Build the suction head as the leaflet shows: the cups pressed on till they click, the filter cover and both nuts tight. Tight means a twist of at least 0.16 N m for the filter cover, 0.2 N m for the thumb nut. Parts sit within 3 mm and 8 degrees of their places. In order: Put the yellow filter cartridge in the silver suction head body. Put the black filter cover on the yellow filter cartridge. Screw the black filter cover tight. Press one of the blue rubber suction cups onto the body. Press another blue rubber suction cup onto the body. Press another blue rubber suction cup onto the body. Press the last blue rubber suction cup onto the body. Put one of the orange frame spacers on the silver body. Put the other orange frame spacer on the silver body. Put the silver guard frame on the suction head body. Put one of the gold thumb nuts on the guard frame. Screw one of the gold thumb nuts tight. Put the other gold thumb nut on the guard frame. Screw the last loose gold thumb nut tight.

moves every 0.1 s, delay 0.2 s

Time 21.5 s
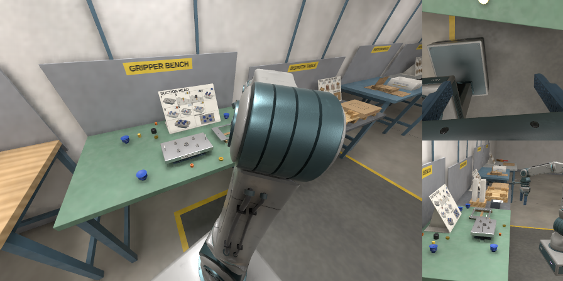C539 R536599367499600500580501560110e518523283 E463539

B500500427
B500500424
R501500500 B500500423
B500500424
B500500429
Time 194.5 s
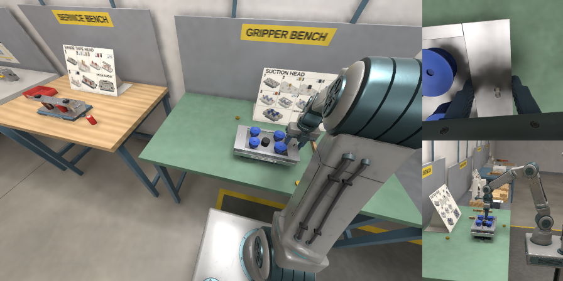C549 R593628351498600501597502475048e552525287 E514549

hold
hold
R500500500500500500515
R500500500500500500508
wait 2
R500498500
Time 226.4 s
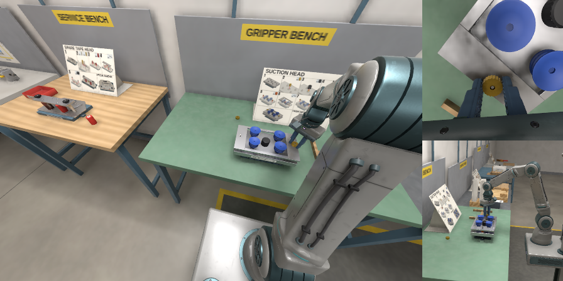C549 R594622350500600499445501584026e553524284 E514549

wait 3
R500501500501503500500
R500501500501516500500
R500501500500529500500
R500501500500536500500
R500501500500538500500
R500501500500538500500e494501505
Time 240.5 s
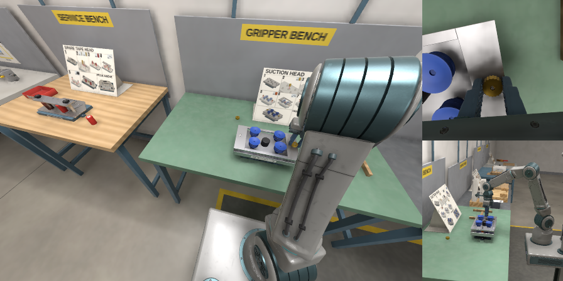C549 R594623351500600501591501459025e544526289 E514549

R499501500500529501500
R499501500500529500500
R499501500500529500500e491504506
R499500500500529501500
R499500500500527501500
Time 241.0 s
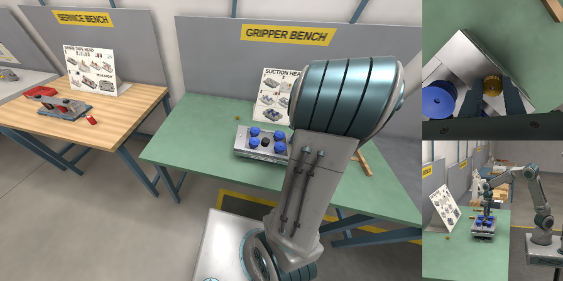C549 R594623350500600501562501421025e541527291 E514549

R499500500500517500500
R499500500500506500500
hold
hold
hold
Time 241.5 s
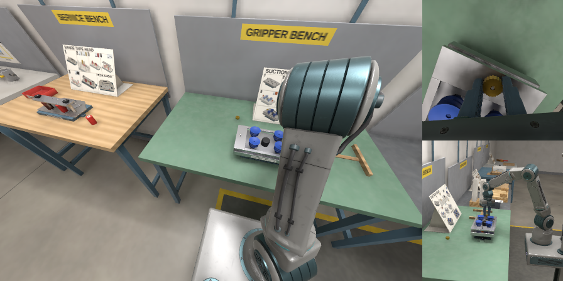C549 R594622350500600501529501404025e538528293 E514549

R499500500500501500500
R499500500500510500500
R499500500500520501500
R499500500500526501500
R499500500500527500500e490504508
R499500500500527500500
R499500500500526500500
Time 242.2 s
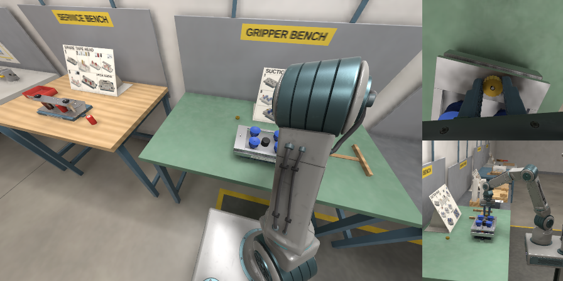C549 R594622350500600501504501400025e536529294 E514549

R499501500500526500500
R499501500500527500500
R499501500500527500500
R499501501500527500500
R499501501500527500500e488508510
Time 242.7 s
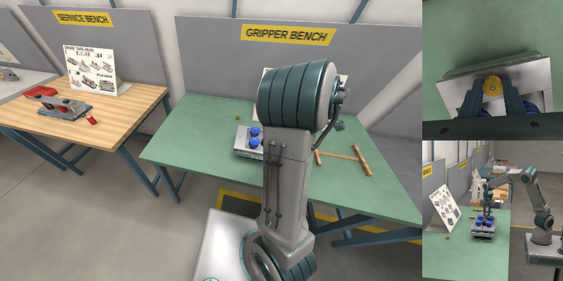C549 R594623350501600501460501408025e532531298 E514549

R499501501500526500500
R499501501500526500500
R499501501500525500500
R499501501500516500500
hold
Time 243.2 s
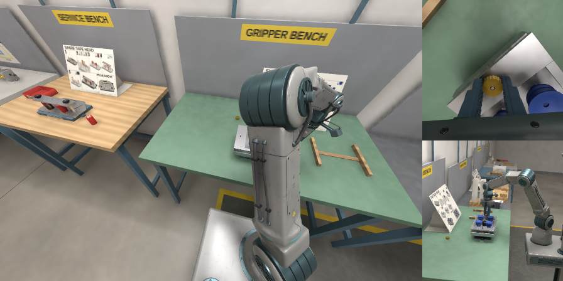C549 R594623350501600500418501443025e526535303 E514549

hold
hold
R499501501501501500500
R499501501501512500500
R499501501500524500500
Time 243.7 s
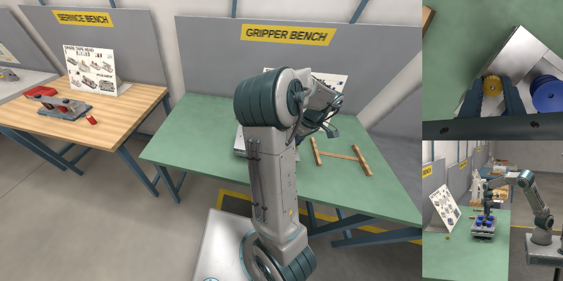C549 R594623350501600500410501455025e525536304 E514549

R499501501500530500500e487513513
R499501500500531500500
R499500500500531500500
R499500500500531500500
R499500500500531500500
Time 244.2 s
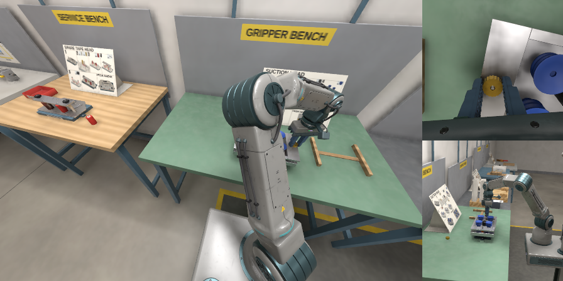C549 R594623350501600500400501501025e520540309 E514549

R500500500500531500500
R500500500500531500500
R500500500500532500500
R500500500500532500500
R500500500500529500500e493516512
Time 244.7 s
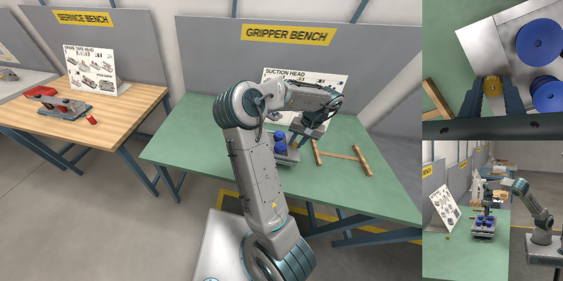C549 R594623350501600499417501556025e515547315 E514549

R500500500500518500500
hold
hold
hold
R500500500500500500514
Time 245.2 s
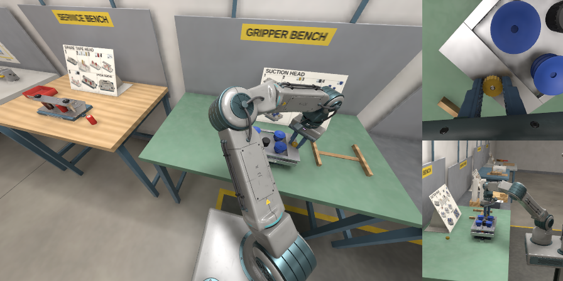C549 R594623350501600499440501580025e512553319 E514549

R500500500500500500511
hold
hold
R500499500500496500500
R500500500500478500500
R500500500500459500500
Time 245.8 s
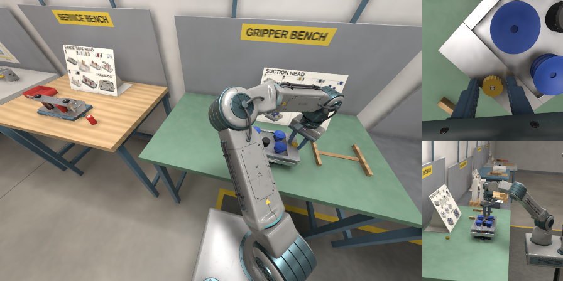C549 R594623350501600499440501580036e512553319 E514549

R500500500500449500500
R500500500500447500500
R500500500500447500500e516479482
R500500500500447500500
R500500500500447500500
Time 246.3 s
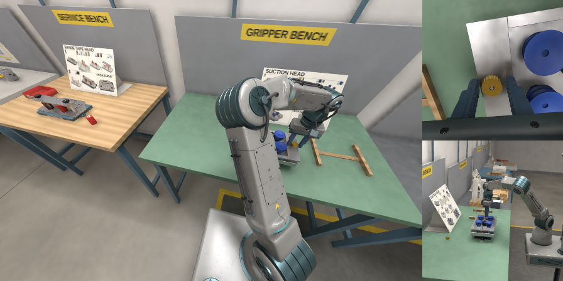C549 R594623350501600499405501532036e518543312 E514549

R500499500500447500500
R500499500500447500500
R500499500500447500500e519487484
R500500500500447500500
R500500500500447500500
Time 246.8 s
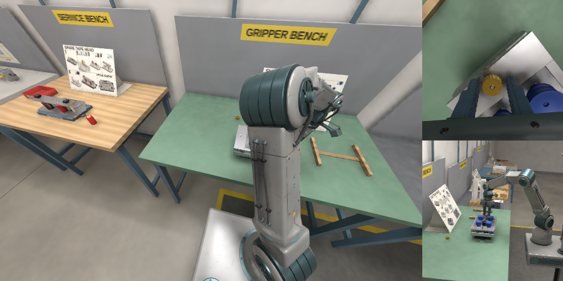C549 R594623350501600501428501431036e528533301 E514549

R501500500500448500500
R501499500500448500500
R500500500500447500500e513495491
R500500500500447500500
R499500500500447500500
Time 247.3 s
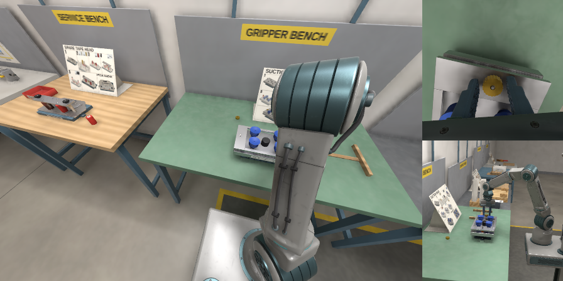C549 R594623350500600501517501401036e538528294 E514549

R500500500500447500500
R500500499500447500500
R500499500500447500500
R500499500500447500500
R501500500500447500500
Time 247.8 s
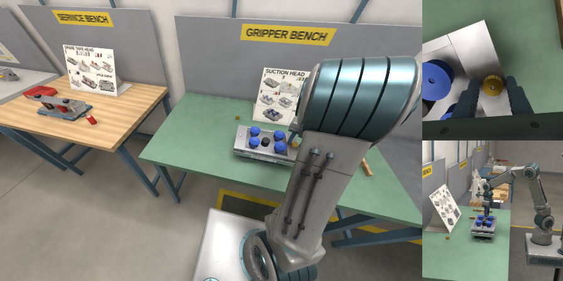C549 R594623350499600501587501451036e544526289 E514549

R501500500500447500500e504499498
R500500500500447499500
R499500500500447499500
R500500499500447500500
R501500500500447500500
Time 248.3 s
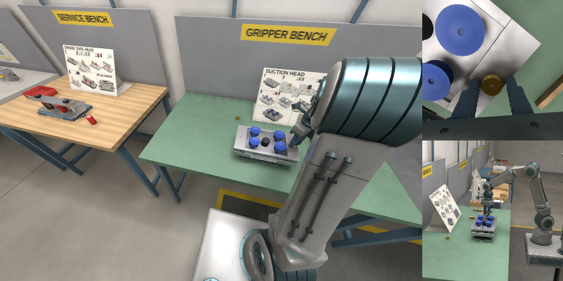C549 R594623351499600500584501554036e548525287 E514549

R500500500500447500500
R500500500500447500500
R500500500500451500500
R500500500500469500500
R500500500
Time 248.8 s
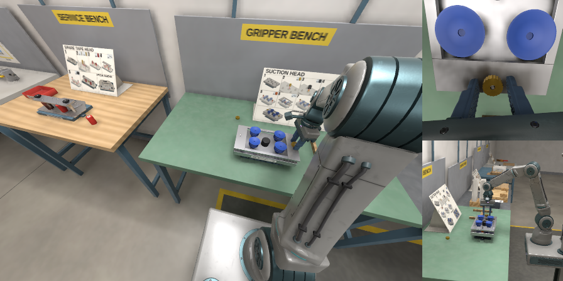C549 R594623350499600499512501599036e551525285 E514549

hold
R500500500500500500500
R500500500500500500464
hold
hold
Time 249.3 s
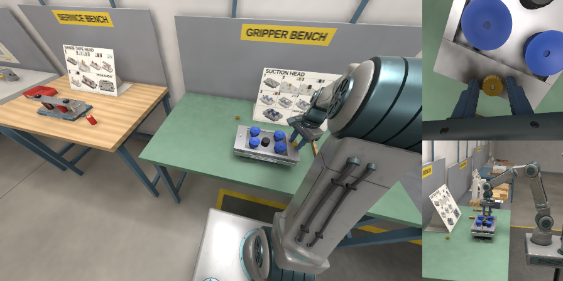C549 R594623350500600499474501597036e552525284 E514549

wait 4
R500501500500502500500
R500501500500510500500
R500501500500519500500
R500501500500524500500
R500500500500525500500
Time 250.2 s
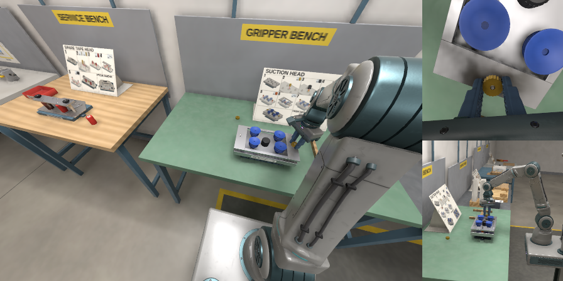C549 R594623351500600499480501598025e552525285 E514549

R500500500500525500500
R500500500500524500500e494501503
R500500500500524500500
R500500501500524500500
R500500501500524500500
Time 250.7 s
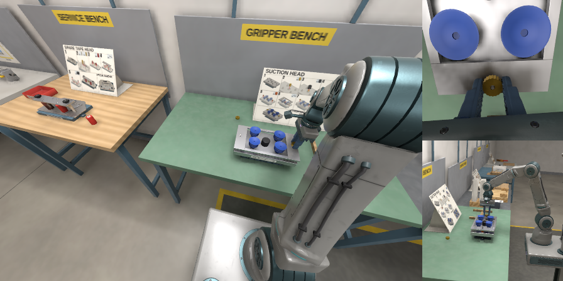C549 R594623351499600499520501598025e550525285 E514549

R500500501500524500500
R500500500500525500500
R500500500500525500500
R500500500500524500500
R500500500500524500500
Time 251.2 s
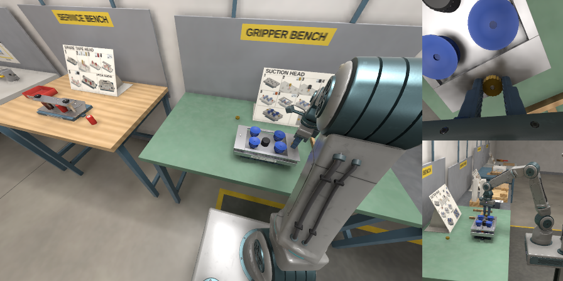C549 R594623351499600499565501576025e549525286 E514549

R499500500500524500500
R499500500500522500500
R499500500500514500500
hold
hold
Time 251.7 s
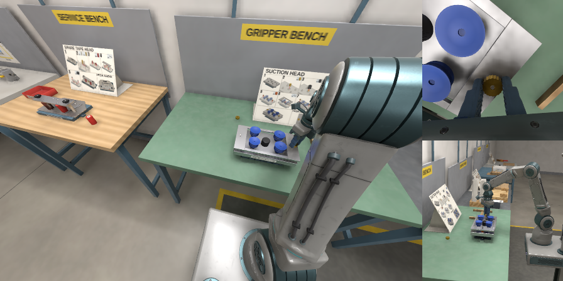C549 R594623351499600500589501545025e548525287 E514549

hold
R500500500500502500500
R500500500500513500500
R500500500500525500500
R500500500500531500500e493501504
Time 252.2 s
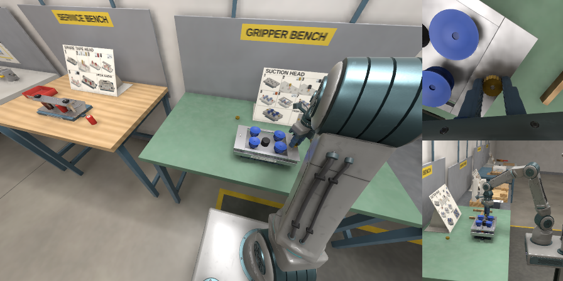C549 R594623351499600500594501533025e547525287 E514549

R500500500500532500500
R500500500500532500500
R500500500500533500500
R500500500500533500500
R499500500500533500500
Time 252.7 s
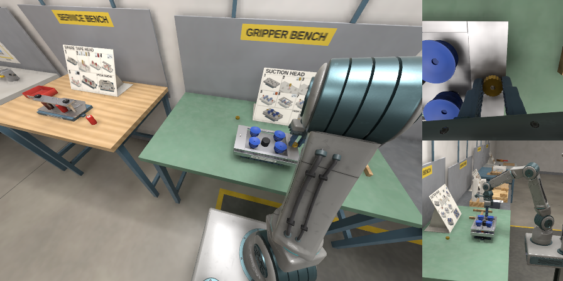C549 R594623350499600501598501478025e545526289 E514549

R499500500500534500500
R499500500500531500500
R500500500500519500500e494502504
R500500500500507500500
hold
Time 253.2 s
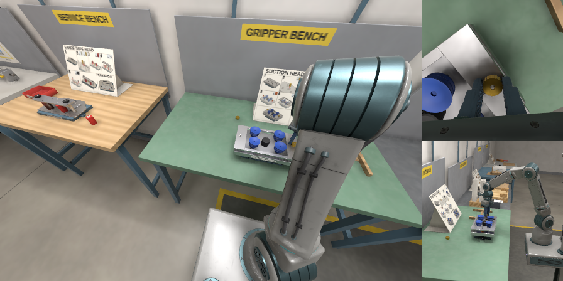C549 R594623350500600501570501429025e542526290 E514549

hold
R500500500500506500500
R500500500500512500500
R500500500500515500500
R500500500500514500500
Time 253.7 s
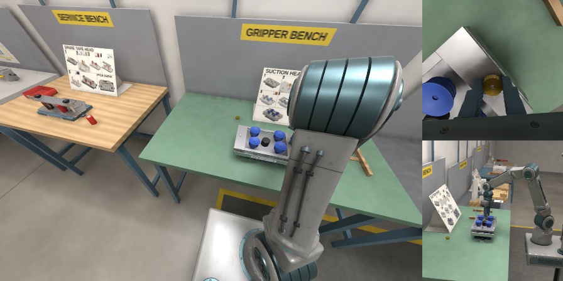C549 R594623350500600501565501424025e541527291 E514549

R500500500500509500500
hold
hold
R500500500500501500522
hold
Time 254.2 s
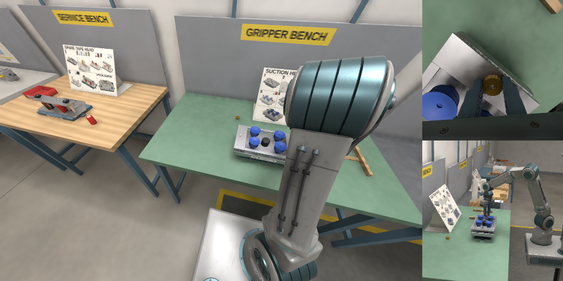C549 R594623350500600501553501415026e540527292 E514549

hold
hold
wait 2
R500489500500499500500
R500477502500497500500
R496471505501495500500
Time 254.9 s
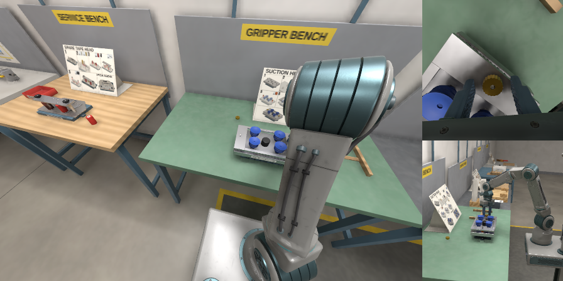C549 R594623350500600501552501415048e540527292 E514549

R490474510500493500500
R479482519500490500500
R471492527500487500500
R467497531500486500500
R468498532500487500500
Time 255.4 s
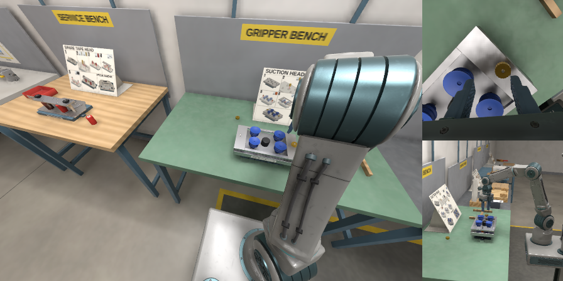C549 R590610355500600501561501421048e540525287 E514549

R470499533500488501500e487510521
R471501535500488501500
R472504536500489500500
R473506536500490500500
R474508536500491500500
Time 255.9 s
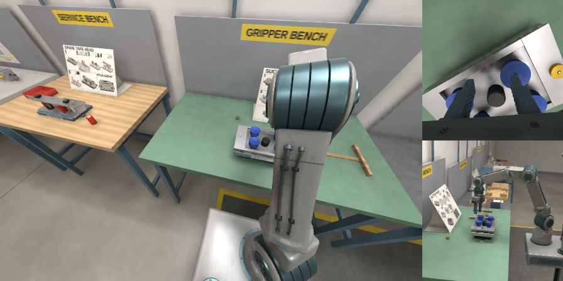C549 R573610372499600501578501438048e534530297 E514549

R474508537501491500500
R473508537501491500500
R472508536500490500500
R473507535500490500500
R475506535501491500500
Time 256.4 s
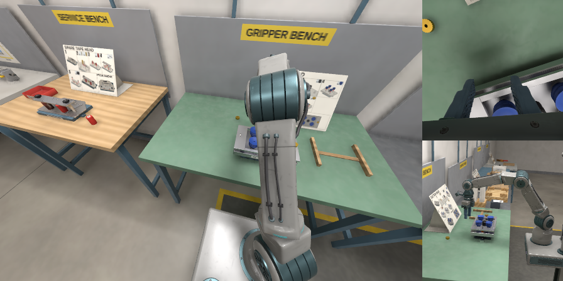C549 R559613392500600501588501452048e530539311 E514549

R478510534501491501500
R481516534500492501500
R487523535500493500500
R491528534500494500500
R494533528501496500500
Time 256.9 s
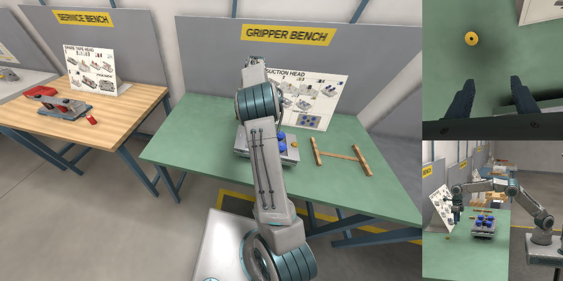C549 R546619411499600500595501468048e528553325 E514549

R496534521501497500500
R496528512
R499520506e497512506
R500509501
hold
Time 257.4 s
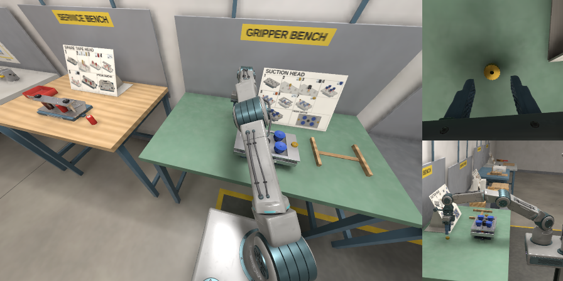C549 R543635424499600500597501475048e531571337 E514549

hold
R500500500
hold
hold
R501504499
R500509499
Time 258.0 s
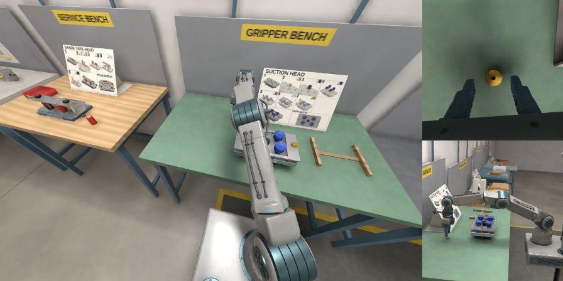C549 R542638424499600501597501475048e530572338 E514549

R500514500
R500515500
R500512499
R500507499
R500504499
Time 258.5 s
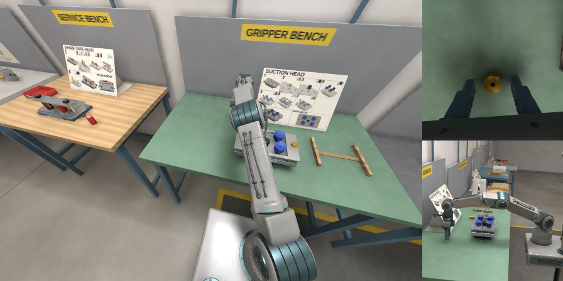C549 R543644424499600501597501475048e529573338 E514549

R500501500
hold
hold
R500500500500500500460
R500500500500500500460
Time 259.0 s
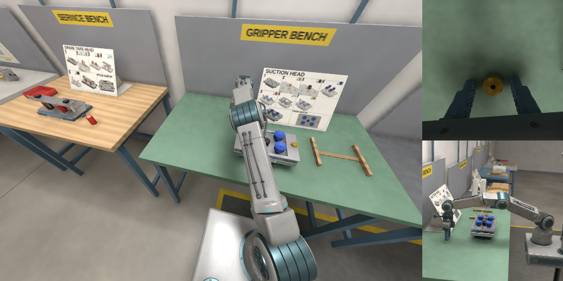C549 R542645424499600501597501475048e529573338 E514549

R500500500500500500470
hold
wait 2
R500490499500497500500
R500480498500494500500
R500476495500489500500
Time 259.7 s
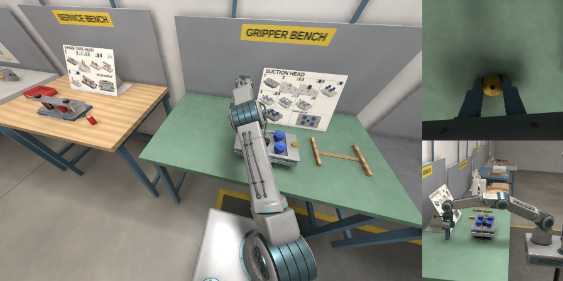C549 R542645424499600501597501475025e529573338 E514549

R500479491500485500500
R499482488500483500500
R499483486500482500500
R498485487499482500500
R498484487499482500500
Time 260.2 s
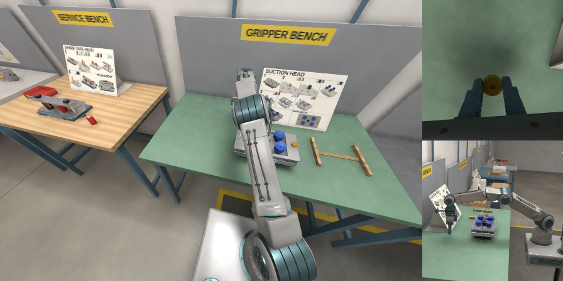C549 R542634420499600501600501500025e529565334 E514549

R498485487500482500500
R498485486500482500500
R499485486500482500500e498485487
R499484486500482500500
R500484487500482500500
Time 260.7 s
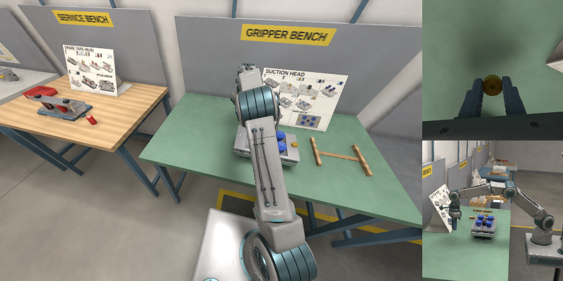C549 R541626413499600500594501533025e529556327 E514549

R500484487499482500500
R500488486499483500500
R498492486500483500500
R498494486500482500500
R498495485500482500500
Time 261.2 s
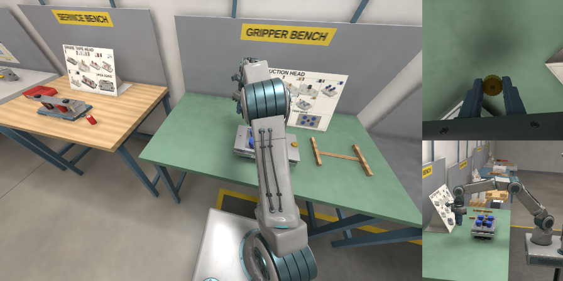C549 R541618406499600500578501562025e530548320 E514549

R498496485500482500500
R498496484500482500500
R499496485500482500500
R499495485500483500500
R498495485500483500500
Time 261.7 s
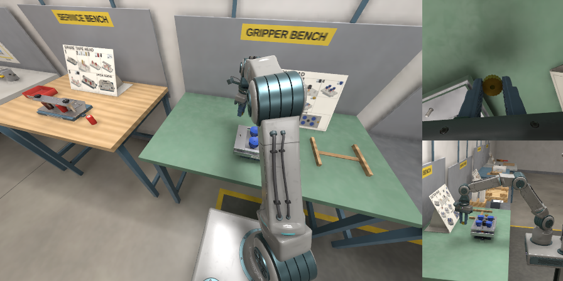C549 R539616398499600500553501585025e532540312 E514549

R498495485500482500500
R498495485499482500500
R499496485499482500500
R498496485500482500500
R498496485500482500500
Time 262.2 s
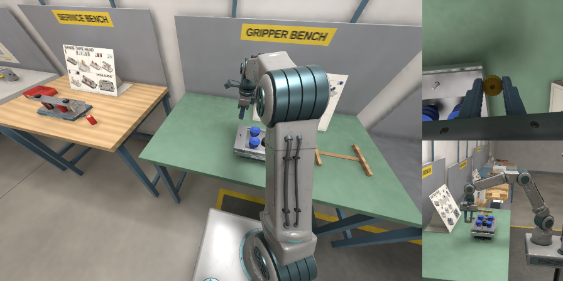C549 R538614391499600499526501597025e534535305 E514549

R498495485500482500500
R499496485500482500500
R499497485500483500500
R498497485500483500500e500493487
R498499485500482500500
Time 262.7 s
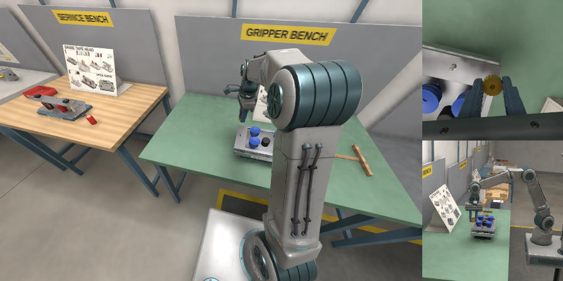C549 R537612382500600499489501599025e536530298 E514549

R498501484500482500500
R498503484500482500500
R498504484500482500500
R498504485500482500500
R498503485500483500500
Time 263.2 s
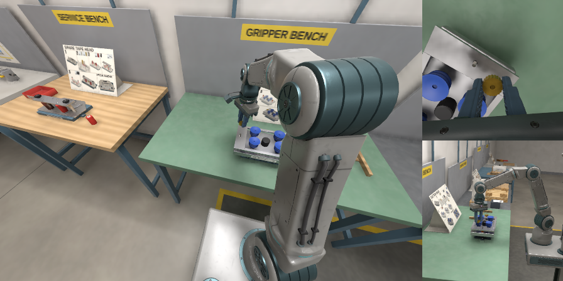C549 R536612373500600499457501590025e537527290 E514549

R498504486500483500500
R498506488500483500500
R500506493499486500500
R500505497500491500500
R500505500500496500500
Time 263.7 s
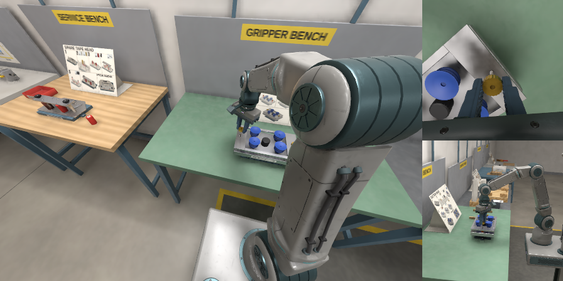C549 R535615366500600500431501572025e539524285 E514549

R500504500
hold
R500501500500500500500
hold
hold
